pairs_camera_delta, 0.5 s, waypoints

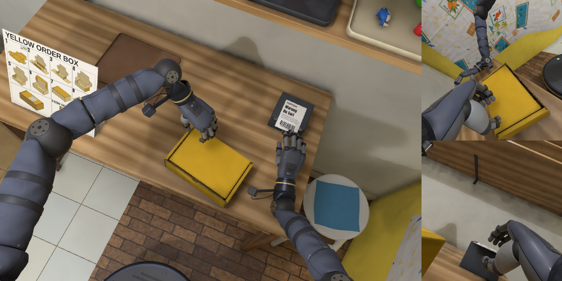R 233 -4 1042, 2 -67 74, 26 -72 -65, 34, tips 15 22 124, 21 71 125, 4 72 125, -12 72 122, -27 74 109. L -45 -22 953, -7 40 91, -82 -54 17, 34, tips 15 -23 124, 21 -72 125, 4 -71 125, -12 -72 122, -27 -75 109. Base. Camera 1812, 8 -40 -91

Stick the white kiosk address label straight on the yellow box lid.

R: position x=+18 y=-32 z=+17 rotation rx=+0.1 ry=-0.3 rz=-0.5 thumb thumb_x=+0 thumb_y=+0 thumb_z=+0 index index_x=+0 index_y=+0 index_z=+0 middle middle_x=+0 middle_y=+0 middle_z=+0 ring ring_x=+0 ring_y=+0 ring_z=+0 little little_x=+0 little_y=+0 little_z=+0 | L: position x=+0 y=+0 z=+0 rotation rx=+0.0 ry=-0.1 rz=-0.1 grip=+1 thumb thumb_x=+0 thumb_y=+0 thumb_z=+0 index index_x=+0 index_y=+0 index_z=+0 middle middle_x=+0 middle_y=+0 middle_z=+0 ring ring_x=+0 ring_y=-1 ring_z=+0 little little_x=+0 little_y=+0 little_z=+0 | base forward=+0 left=+0 turn_left=+0.0
